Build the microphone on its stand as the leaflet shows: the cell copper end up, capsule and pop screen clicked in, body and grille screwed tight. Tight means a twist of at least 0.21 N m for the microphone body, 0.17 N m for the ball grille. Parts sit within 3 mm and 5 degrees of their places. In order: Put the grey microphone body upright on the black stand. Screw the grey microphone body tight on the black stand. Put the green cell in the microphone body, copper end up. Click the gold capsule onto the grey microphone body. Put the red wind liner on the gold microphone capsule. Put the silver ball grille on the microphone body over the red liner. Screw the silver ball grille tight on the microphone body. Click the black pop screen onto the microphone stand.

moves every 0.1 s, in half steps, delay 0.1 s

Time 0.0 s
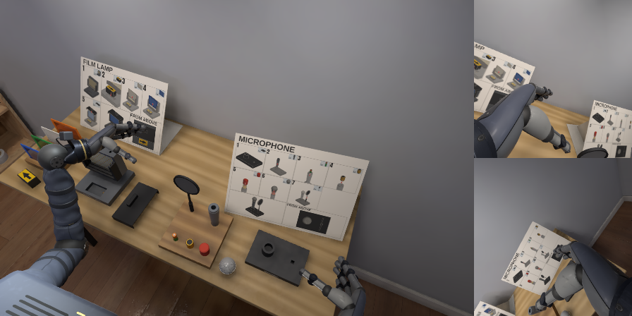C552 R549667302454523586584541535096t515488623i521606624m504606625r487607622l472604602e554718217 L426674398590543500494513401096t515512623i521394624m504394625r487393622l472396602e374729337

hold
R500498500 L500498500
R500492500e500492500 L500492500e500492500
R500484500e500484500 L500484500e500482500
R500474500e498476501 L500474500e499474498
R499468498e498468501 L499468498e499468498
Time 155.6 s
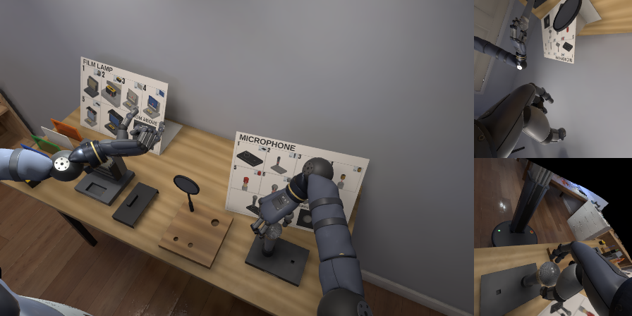C552 R527696340500600500407500462060t515509624i524585626m506584625r490541566l478539559e550650275 L443641390539469587411464527039t516490624i515416625m506457574r490460566l478460559e328624337

hold
Rt500505500i500495500m500495500
hold
Rt500505500i500495500m500495500
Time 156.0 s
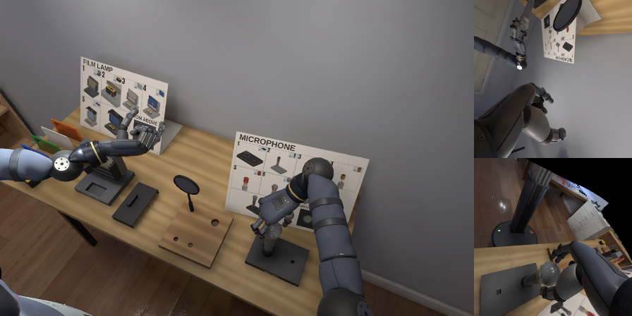C552 R527696339500600500407500462058t515510625i524583626m506583625r490541566l478539559e550650275 L443640390539469587411464527039t516490624i515416625m506457574r490460566l478460559e328624337

Rt500504500i500495500m500495500
Rt500504500i500495500m500495500
Rt500499500i500494500m500495500
R500500500500504500500i500494500m501500500
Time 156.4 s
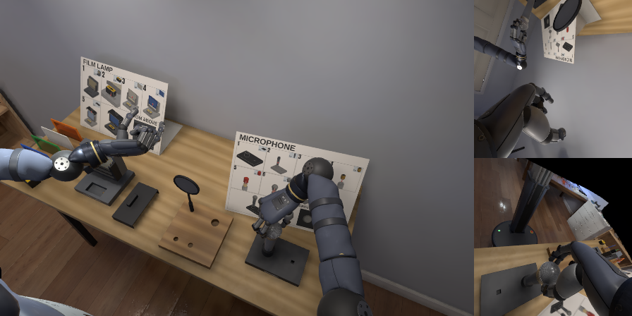C552 R527696340500600500407500462047t515515625i524577626m506577626r490541566l478539559e550650275 L443640390539469587411464527039t516490624i515416625m506457574r490460566l478460559e328624337

R500502500500518500500t500507499i499497499m500497499
R502502499500540500500t501517498i499495499m500493498r500500498l501501498
R503502501502576499500t502525495i498491498m499489497r500500497
R503500501502604499500i498489498r500500497l501500497
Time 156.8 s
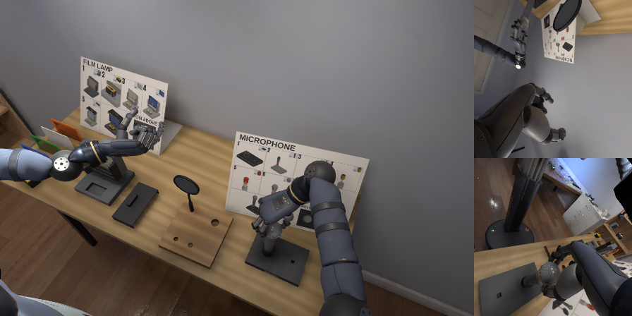C552 R527696339500600499403500477045t515515624i524575625m506576625r490541565l479539559e551652272 L443640390539469587411464527039t516490624i515416625m506457574r490460566l478460559e328624337

R502500499502616499500t502524495i498487498m500487497r500500497l501500498
R503500501502618499500r500500497l500500498
R501500502503614501500r500500497l500500498e501528413
R500500500503612501500r500500497l500500498e461566432
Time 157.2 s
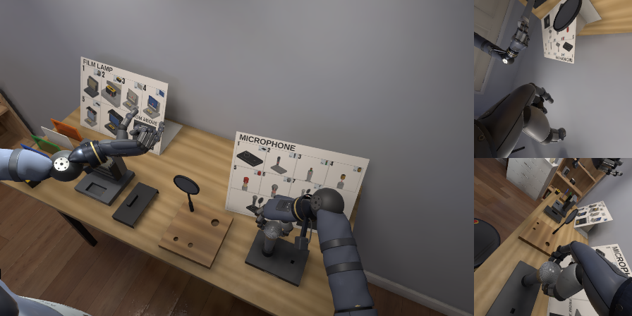C552 R527696340501600499417501556043t515517624i524575626m506576625r490540561l479540556e556657252 L443640389539469587411464527039t516490624i515416625m506457574r490460566l478460559e328624337

R503502501502612499500e439578454
R503502501500614500500r500501497l500501498
R503500501500616500500e437558498
R503500501502616499500
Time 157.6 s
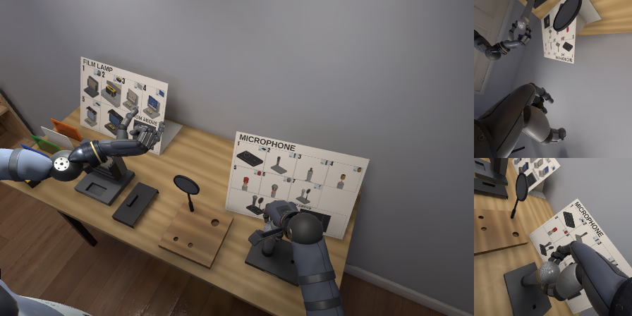C552 R527696340500600499487501599043t516517624i524575626m506576626r490541558l479540553e546670241 L443640390539469587411464527039t516490624i515416625m506457574r490460566l478460559e328623337

R504500499501606497500t502523495r500501499l500501499
R506500498499592498500
R505500497499576498500t506523495m498486495r499501499l500501499
R505500497499560498500t511523495r499501499
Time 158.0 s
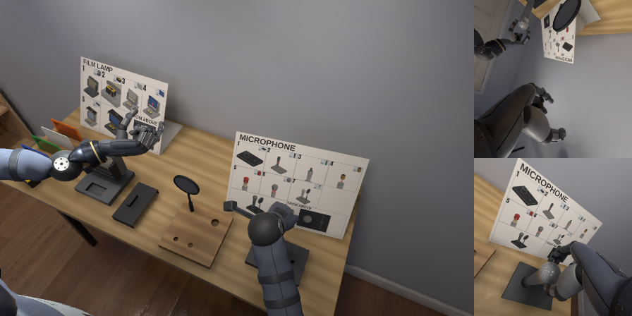C552 R527696340499600500566500575042t509517624i525574626m507575626r490542556l478541551e528682250 L442641390539469587411464527039t516490624i515416625m506457574r490460566l478460559e328624337

R500500500499536498500
Rt514523495i497487497m500489497
Rt515523495m500492498r500501500
hold
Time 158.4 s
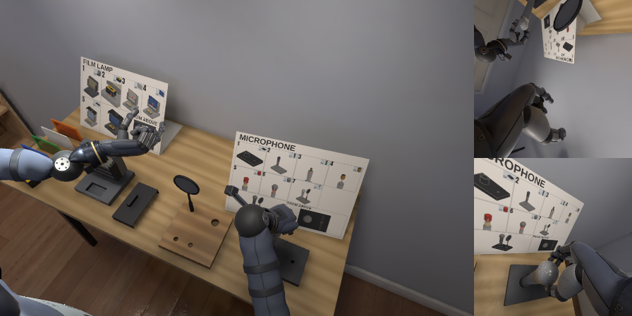C552 R528696339500600500580500560041t508518623i525575626m505573624r490543556l478542551e524683253 L443640389539469587411464527039t516490624i515416625m506457574r490460566l478460559e328624337

Rt514518497i497488497m500493498
Rt505507500i499495500m500497500
R498500501500500500500t500499500i500501500m500501500r500499500 L500500500500498500500
Rt500498500i500502500m500502500
R497498502500502500500t500497500i500503500m500503500 L498502501500500500500
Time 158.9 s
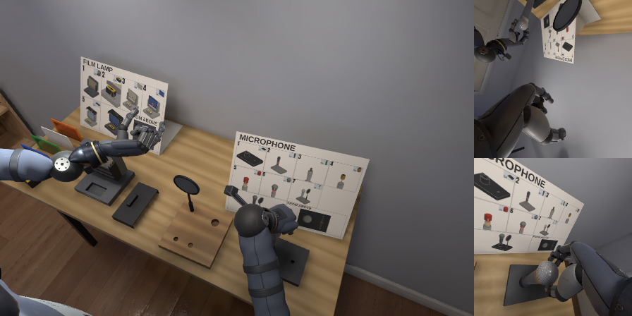C552 R528696339501600500580500560045t507516624i526577626m505575625r490542556l478542551e524683253 L443640389538469587411464526039t516490624i515416625m506457574r490460566l478460559e328624337

R498476501t501496500i500504500m500504500 L487518506500502500500
R497452502500498500500t504490500i499510499m501512500r500499502l500500502 L473538513
R487438506504484499500t505488500i499513499m501515500r500498506l501498505 L457562518
R474438512509468499500t505491501i498510500r500499505l500499503 L447580525
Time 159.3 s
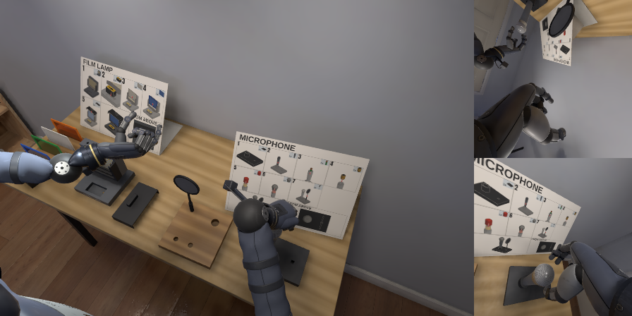C552 R527690340500600500579500561060t509509624i525585625m506584625r490541557l478542552e525682256 L439646391539469587411464527039t516490624i515416625m506457574r490460566l478460559e327625335

R463452520517458496500t504496500i499504500l501498505 L443588526
R453474523523452495500t503499500r500500502 L445588522
R447488525527448494500m500500501r500500502e520500461 L451578520
R445492526529448493500r500500502l500500502 L459566517
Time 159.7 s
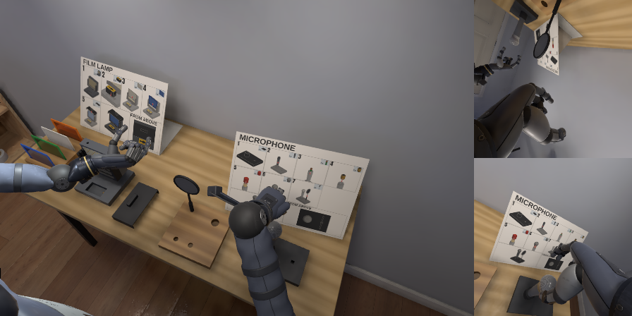C552 R517680346501599517551485585074t515503624i524591625m506592625r490541563l479539558e529680253 L425667397539469587411464527039t516490624i515416625m506457574r490460566l478460559e325629332

R444496527524448494500r500500502 L468550514
R441498531519446492500r500500502 L478536510
R439498535512444492500r500500502 L487518506
R439498538503442493500 L495508503
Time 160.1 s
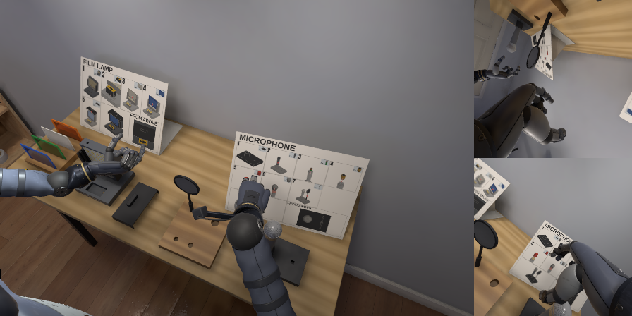C552 R504679353497595530513470595074t515503624i524591625m506591626r490540565l478539559e533679251 L420675399539469587411464527039t516490624i515416625m506457574r490460566l478460559e325631332

R439496538498442494500
R439496538498442494500
R439496538498442494500
R440496539498442494500
